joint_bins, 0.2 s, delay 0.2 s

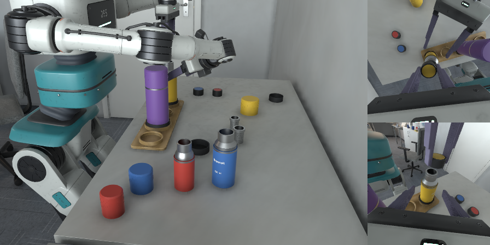R joints 85 -2 -101 59 -27 75 84, 344 176 146, -67 55 -50, 63 78 0, 92. L joints 96 59 -69 133 111 -107 70, 300 225 228, 0 1 -100, -13 -99 -1, 50. Torso joints 303. Base. Camera 552 -970 501, -15 89 -43, 99 16 0

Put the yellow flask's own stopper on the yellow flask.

128 128 128 128 128 128 128 183 127 128 127 129 127 130 133 79 128 128 128 128
